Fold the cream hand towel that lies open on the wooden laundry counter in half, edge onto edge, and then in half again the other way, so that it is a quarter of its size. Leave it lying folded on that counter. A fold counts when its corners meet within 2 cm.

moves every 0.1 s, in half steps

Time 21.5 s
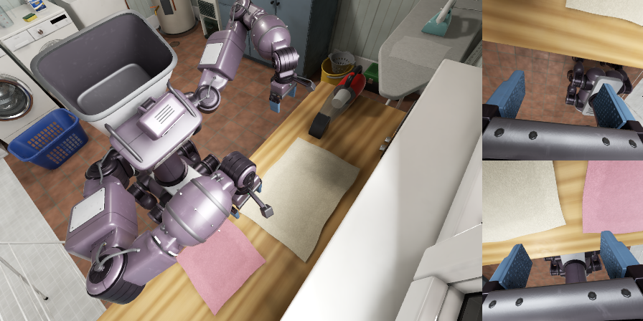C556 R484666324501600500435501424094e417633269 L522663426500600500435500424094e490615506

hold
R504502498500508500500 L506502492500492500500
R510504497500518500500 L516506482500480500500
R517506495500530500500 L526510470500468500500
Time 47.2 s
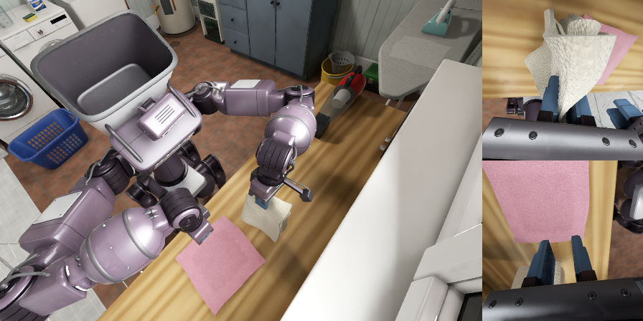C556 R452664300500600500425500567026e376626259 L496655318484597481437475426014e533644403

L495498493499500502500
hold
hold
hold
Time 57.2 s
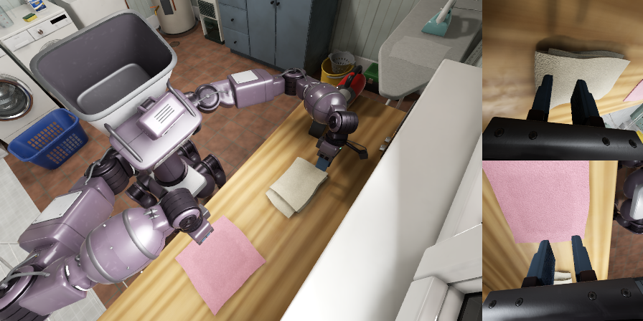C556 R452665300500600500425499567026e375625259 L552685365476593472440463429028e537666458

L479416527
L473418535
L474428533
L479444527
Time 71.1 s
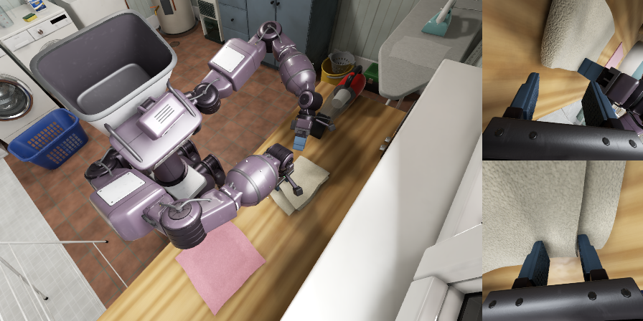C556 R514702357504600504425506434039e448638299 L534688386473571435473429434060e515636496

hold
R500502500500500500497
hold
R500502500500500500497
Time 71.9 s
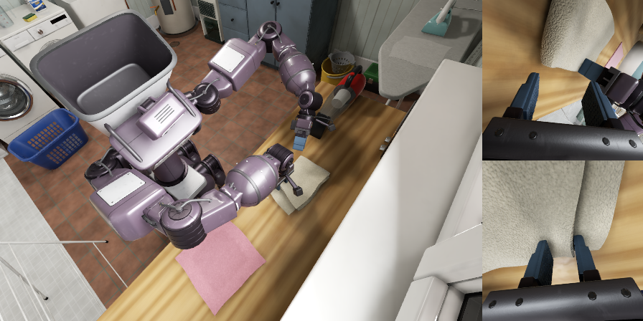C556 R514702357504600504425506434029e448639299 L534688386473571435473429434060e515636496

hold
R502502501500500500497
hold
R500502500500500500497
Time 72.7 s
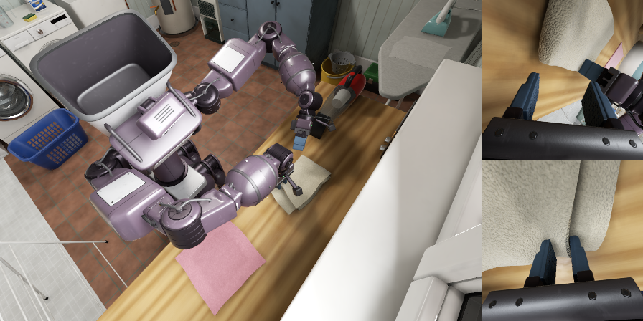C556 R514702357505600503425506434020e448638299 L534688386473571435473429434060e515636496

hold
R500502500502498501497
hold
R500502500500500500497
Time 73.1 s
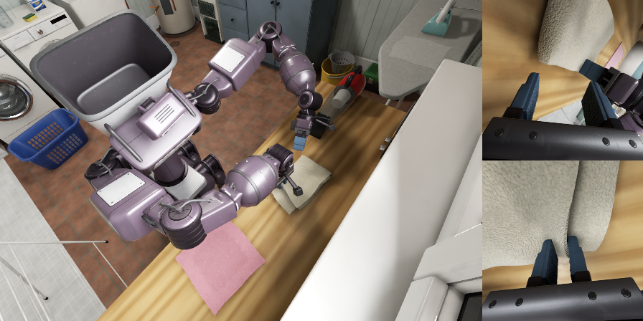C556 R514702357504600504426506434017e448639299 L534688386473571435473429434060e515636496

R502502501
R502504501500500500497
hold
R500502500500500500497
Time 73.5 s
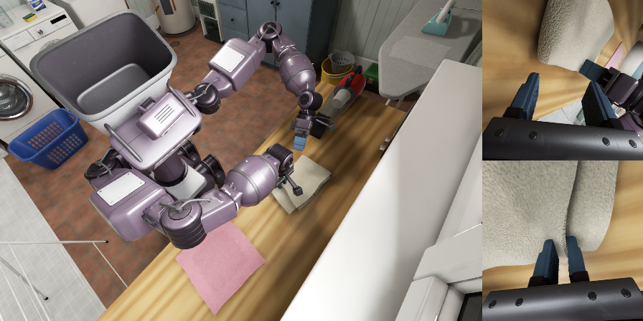C556 R514702357505600504425506434015e448639299 L534688386473571435473429434060e515636496

hold
R500502500502500501497
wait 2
R502504501500500500505
hold
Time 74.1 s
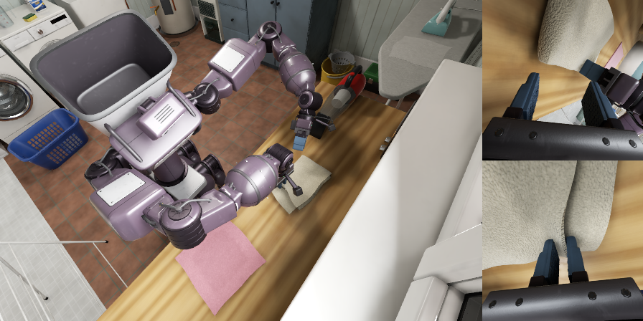C556 R514702357505600504425506434014e448639299 L534688386473571435473429434060e515636496

hold
hold
hold
hold
R500502500
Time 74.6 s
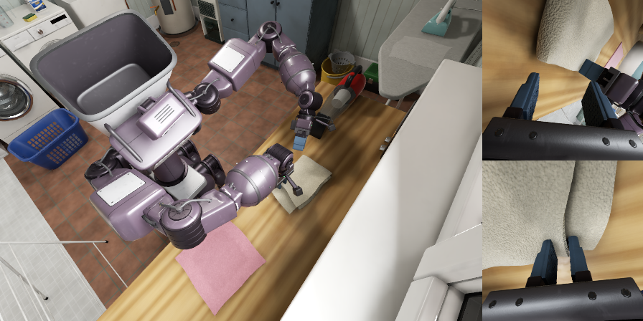C556 R514702357505600504425506434019e448639299 L534688386473571435473429434060e515636496

R495502493
R490504487
R486504482
R483504479
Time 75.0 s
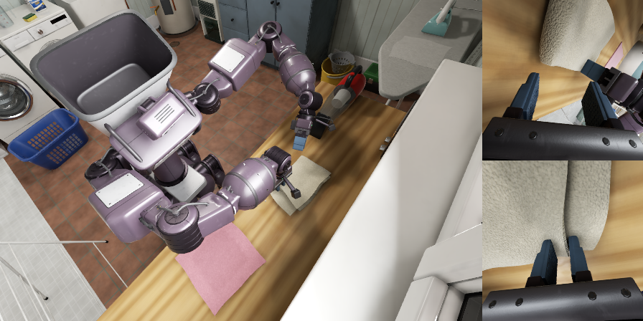C556 R512702355505600504425506434020e447638296 L534688386473571435473429434060e515636496

R482504478
R482506478
R483506479
R487504484
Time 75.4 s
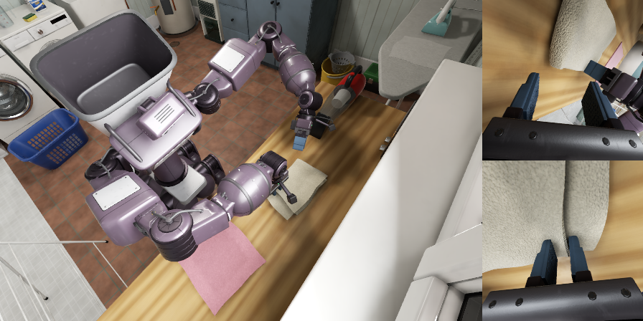C556 R508702351505600504425507434020e443638292 L534688386473571435473429434060e515636496

R493504489
R497504495
hold
hold
L503508500500500500497
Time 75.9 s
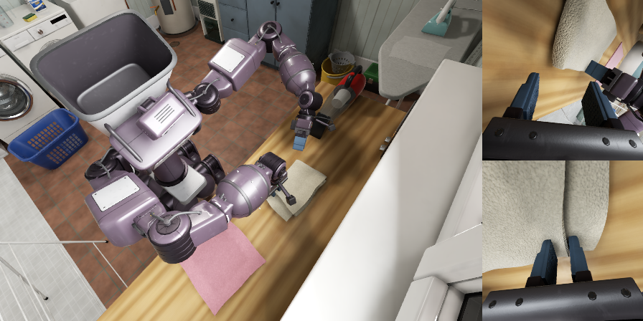C556 R508702350505600504425507434020e443638291 L534688386473571435473429434060e515636496

L507516498
L509526495
L512532494
L514534496500500500497
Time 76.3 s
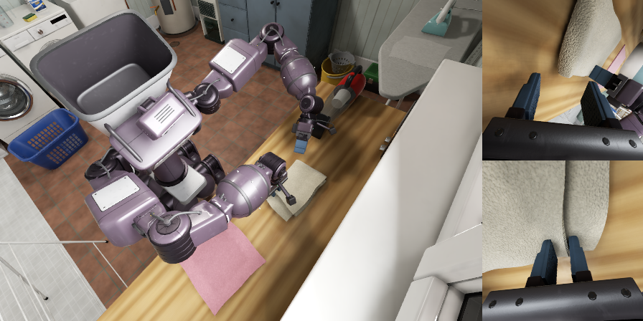C556 R508702350505600504425507434020e443638291 L535692386473571435473429435057e517637494

L511532496
L509528495501500498497
L508522496
L504516495500500500497
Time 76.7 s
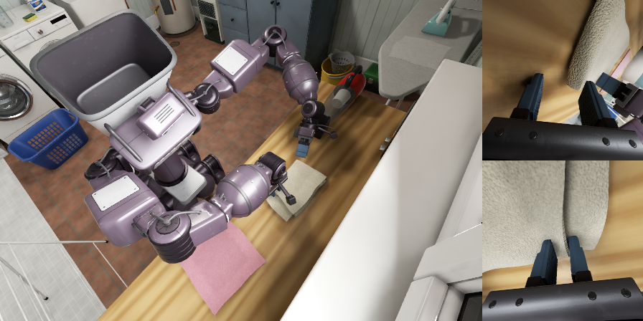C556 R508702350505600504425507434020e442638291 L537698385473571435473430434050e519639492

L502518491
L495516483500500500497
L489516476499500502500
L481514470498500503497
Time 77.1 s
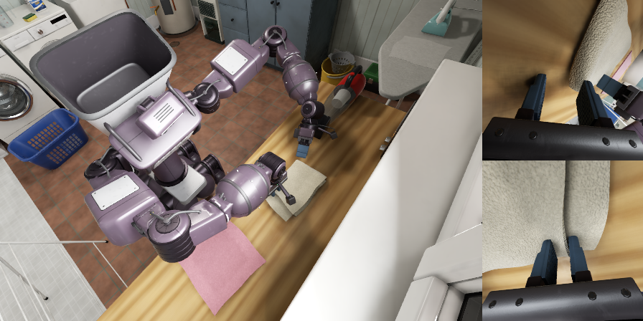C556 R508702350505600504425506434019e443638291 L537699384474572436473431433044e520639491

L474514465
L474512465496504502497
L473512466
L476510466495502503497
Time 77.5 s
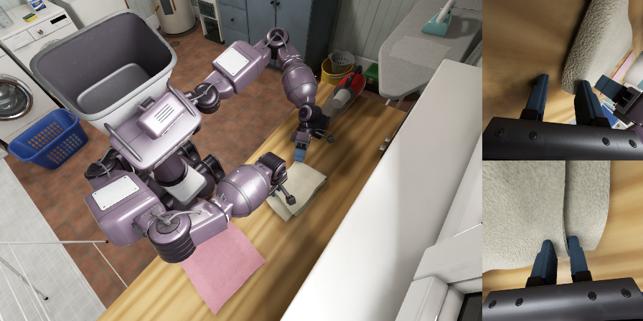C556 R508702350505600504425506434019e443638291 L534699380474573436473431433038e522640489

L476510469
L480508474498500503497
L481508475498502503500
L486506479496502502497
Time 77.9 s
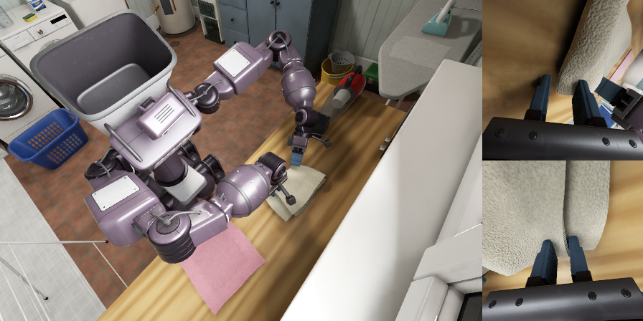C556 R508702350505600504425506434020e443638291 L530700376474572435473430433032e524642487

L488506486
L492504491499500502497
L497504495
L498504499502502501497
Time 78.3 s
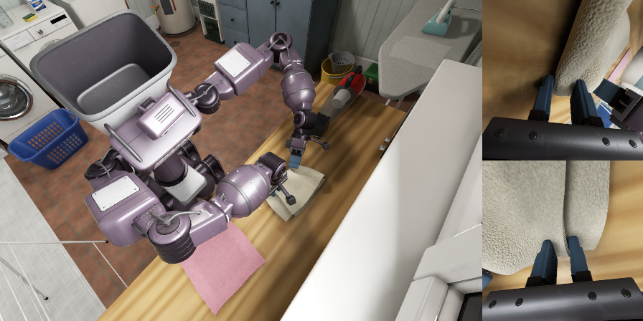C556 R508702350505600504425506434020e443638291 L529700374474571434473429434026e524642486

hold
L500504500500500500497
hold
hold
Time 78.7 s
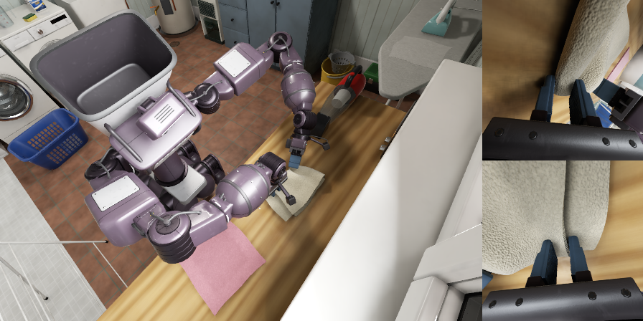C556 R508702350505600504425506434020e443638291 L529700373473570434473429435023e524642486

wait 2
L500498497502500501508
L498490493502500501516
L497492490
L499496489
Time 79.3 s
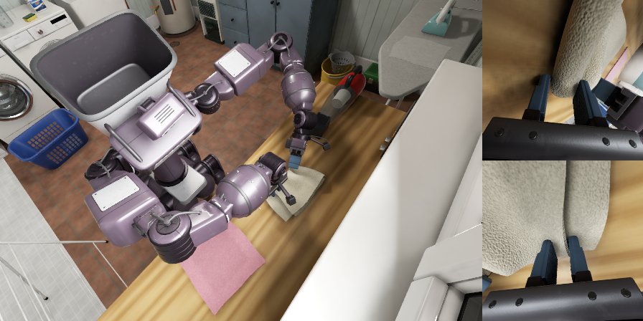C556 R508702350505600504425506434020e443638291 L528698372473571434474429434039e525642485

L497498490
L498502493501500498497
L498504496
L500506497
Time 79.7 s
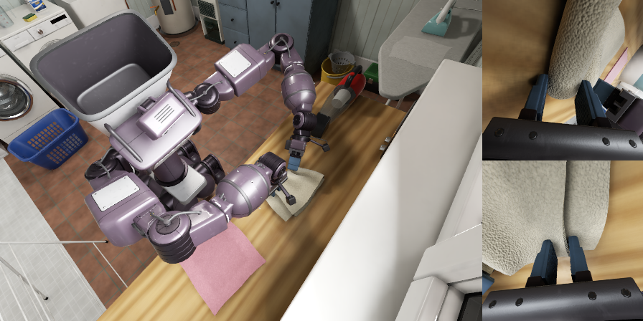C556 R508702350505600504425506434020e443638291 L528698371474571435473430434039e526643484

L500506497
L498506499500500500497
hold
L500504500500500500497
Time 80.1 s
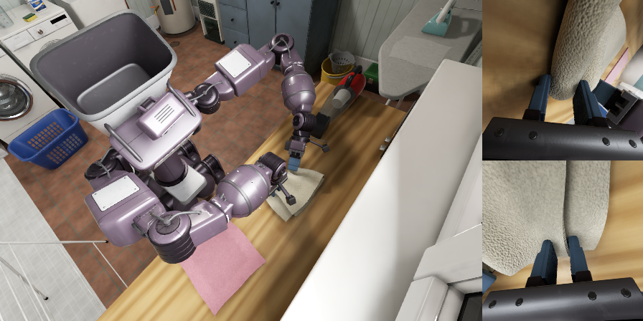C556 R508702350505600504425506434020e443638291 L527699370474571435473430434034e526643484

hold
L500502497502502501497
hold
L500504497500500500497
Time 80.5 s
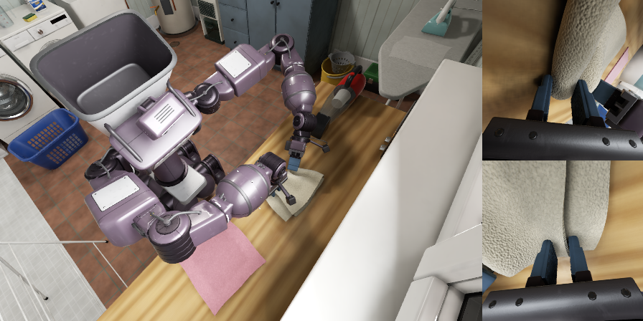C556 R508702350505600504425506434020e443638291 L527699370473571435473430434029e526643483

L500504500
L500504500500500500497
hold
hold
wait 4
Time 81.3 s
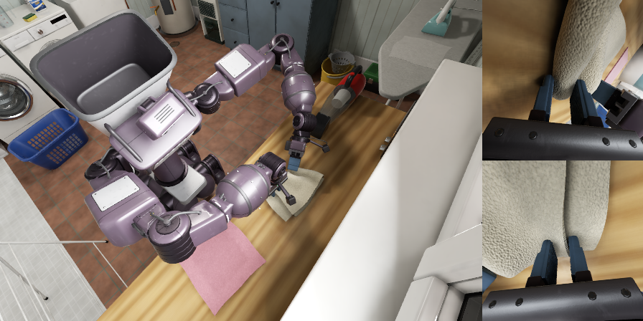C556 R508702350505600504425506434020e443638291 L527699370473571435473429435026e526643483

L500496500
L500490500
L502482501502500501497
L503476500
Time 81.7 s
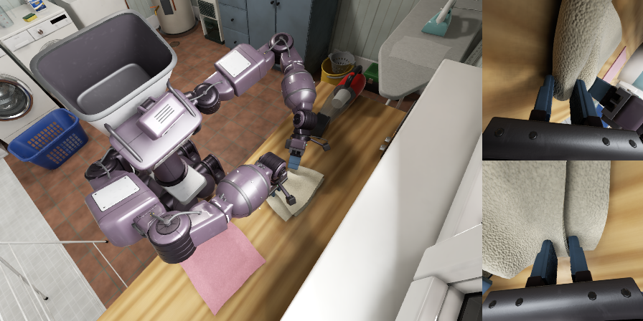C556 R508702350505600504425506434020e443638291 L528696371473571435474430434025e526643484

L503472500
L503470500500500500497
L502474501
L502482501500500500497
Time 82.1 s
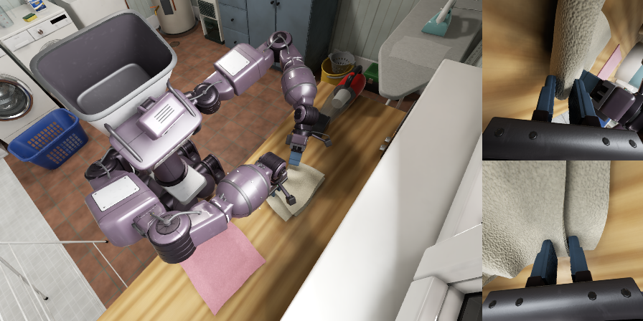C556 R508702350505600504425506434020e443638291 L528690371473571435474430434019e525641485

L501492498
L501498498500500500497
hold
L500500500500500500497
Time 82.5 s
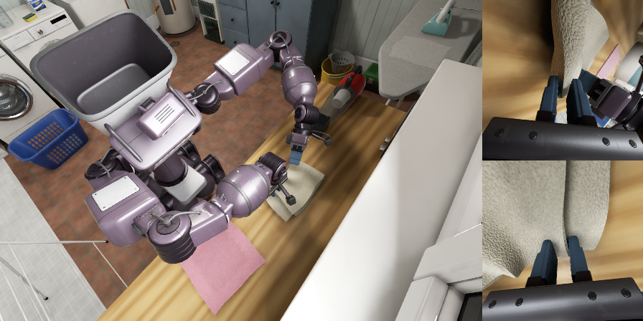C556 R508702350505600504425506434020e443638291 L528689371473571435474430434013e524641485

hold
L500502500500500500497
hold
L500500500500500500497
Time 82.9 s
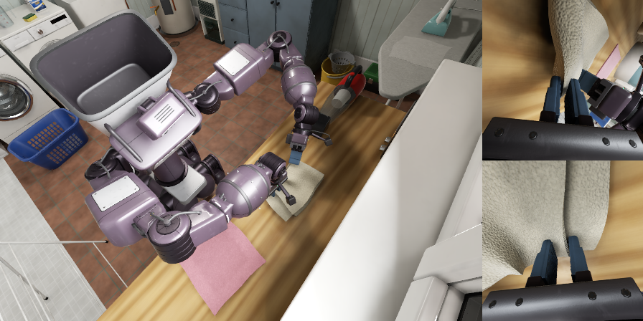C556 R508702350505600504425506434020e443638291 L528689371473571435474430434008e524641485

hold
hold
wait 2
R500490497
R497476495499500502503
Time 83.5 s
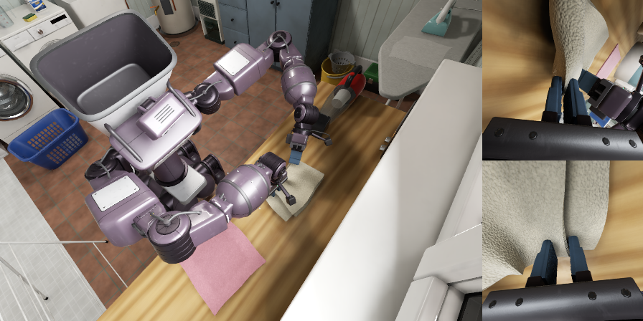C556 R508702350505600504425506434020e442638291 L528689371473571435473430434008e524641485

R491462493498498499500 L501492498501502498500
R483454489497492498510 L500482497504506498500
R468456482492482497500e489484491 L498470496508508496500e504490488
R453466476491474495508e464468472 L498464496511510496500
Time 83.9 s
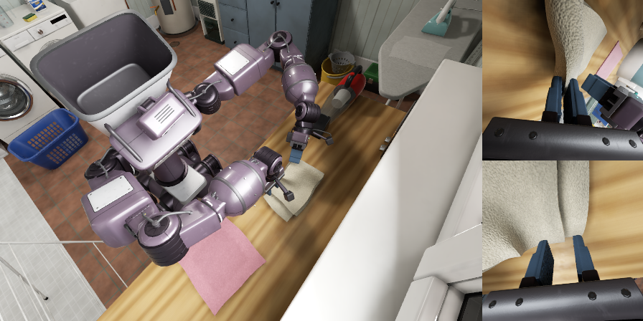C556 R504692347506600501430505429029e439633288 L528685370472574438470432433008e525640484

R447472471491470493500e455460470 L499454492512512494500
R444470471488470493508 L496450492515512494500
R444472474488470493500 L496446489515512491500
R447476474489470494506 L496450486516510490500
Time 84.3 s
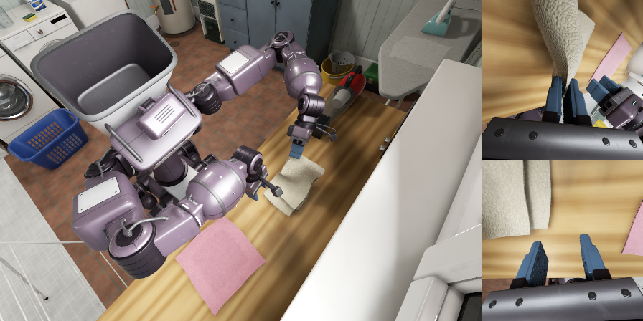C556 R492686341513599494449502414045e428625280 L527674369471581449460441429008e527638479

R451480474492470491500 L495452483517510491500
R455480480494472485506 L495448483517510491500
R458482485496472482500 L495448483516510490500
R460484486496472482506 L494448485516510490500e513480451
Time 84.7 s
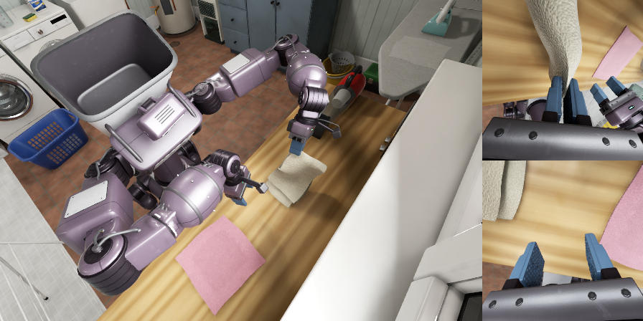C556 R481681336524597493469501405057e416623273 L526663365475589461451454426007e531637469

R461486488496472482500 L496450486516510490500e510476452
R460486486496472482506e439492475 L497448488516508490500
R460486486496474482500e434494474 L497446490516506490500
R461484488498474483504 L499444494514506488500
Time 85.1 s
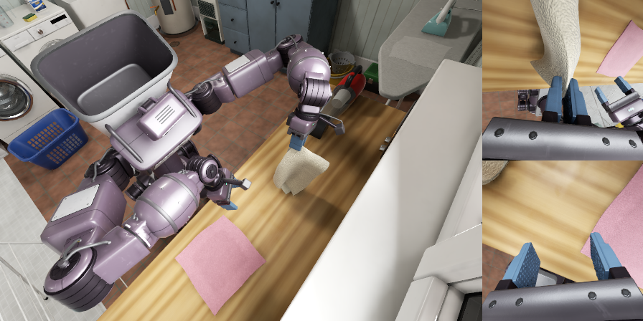C556 R473678333539592497490501401069e403622266 L525651363480594474444467424007e533631459

R466488488498476486500 L502446494516506487500
R470490489497480488500 L502448494514506488500
R478494493497484490500 L499452494513506490500
R485494496498488493500 L500458497512504491500
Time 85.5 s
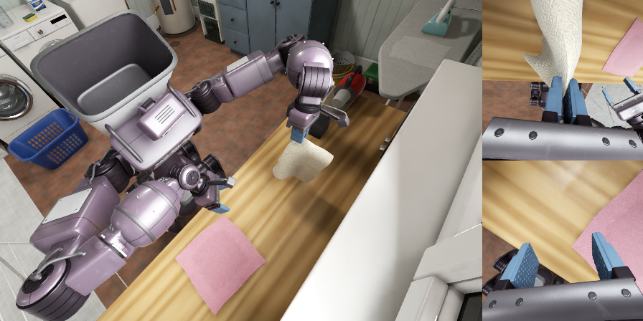C556 R466675331548588502506500400073e391624262 L525639362487598485438480424007e533626450

L501470496508504493500
R498500499 L502482497507502495500
L503490500
hold
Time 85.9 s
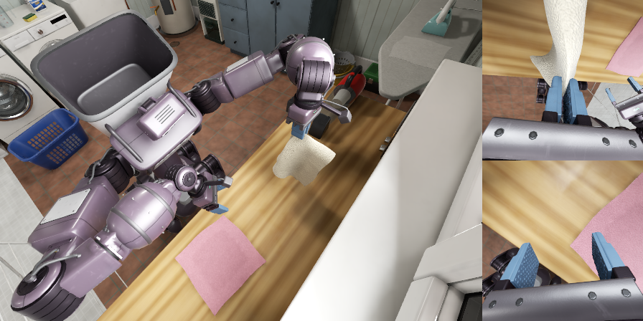C556 R465675331549587503508499400073e389624261 L525635362491599490436486424007e533624446

L499500502
hold
hold
hold
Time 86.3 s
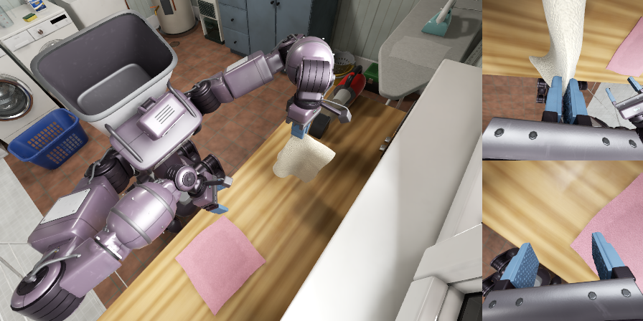C556 R465675331549587503508499400073e389624262 L525635362491599490436486424007e533624446

L500500500
hold
hold
hold
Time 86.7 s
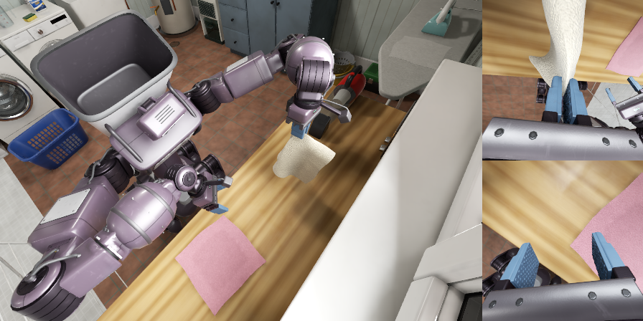C556 R465675331549587503508499400073e389624262 L525635362491599490436486424007e533624446

hold
hold
hold
hold
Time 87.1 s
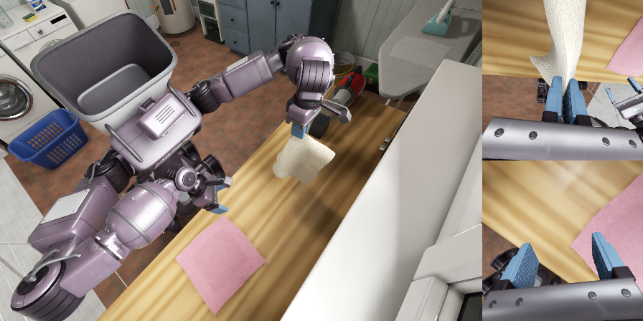C556 R465675331549587503508499400073e389624262 L525635362491599490436486424007e533624446

hold
hold
hold
hold
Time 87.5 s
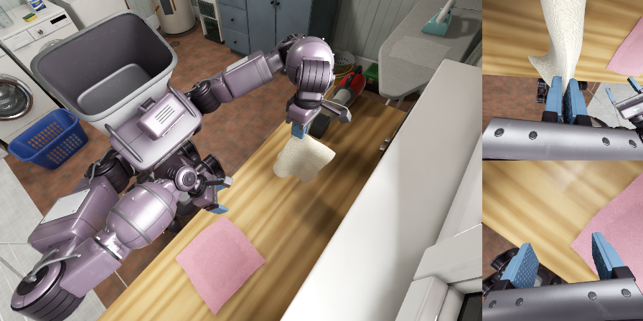C556 R465675331549587503508499400073e389624262 L525635362491599490436486424007e533624446

hold
hold
hold
hold
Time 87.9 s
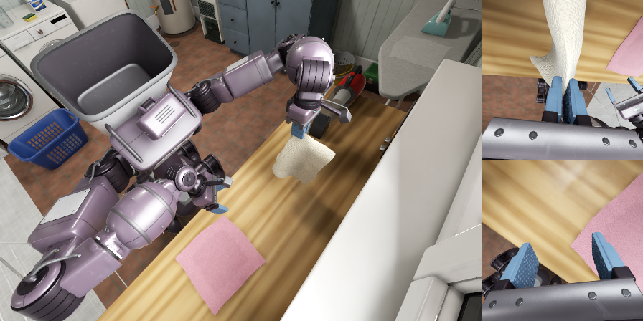C556 R465675331549587503508499400073e389624262 L525635362491599490436486424007e533624446

hold
hold
hold
hold
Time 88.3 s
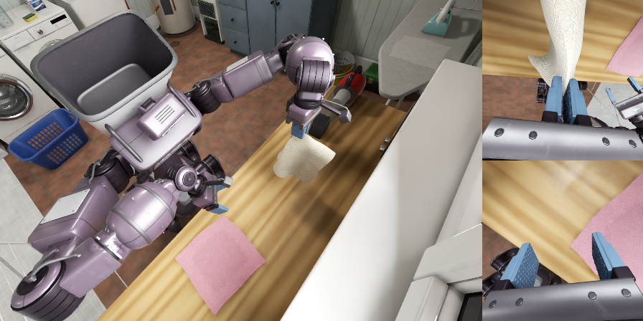C556 R465675331549587503508499400073e389624262 L525635362491599490436486424007e533624446

hold
hold
hold
hold
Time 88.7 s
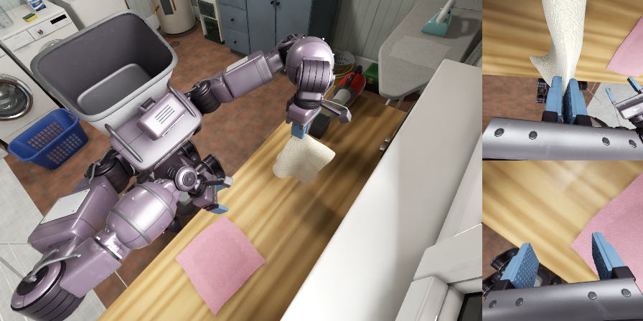C556 R465675331549587503508499400073e389624262 L525635362491599490436486424007e533624446

hold
hold
hold
hold
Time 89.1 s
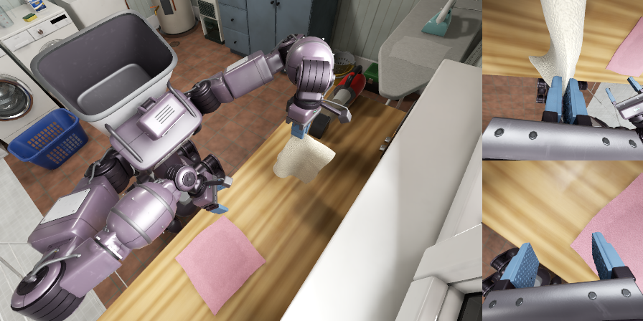C556 R465675331549587503508499400073e389624262 L525635362491599490436486424007e533624446

hold
hold
hold
hold
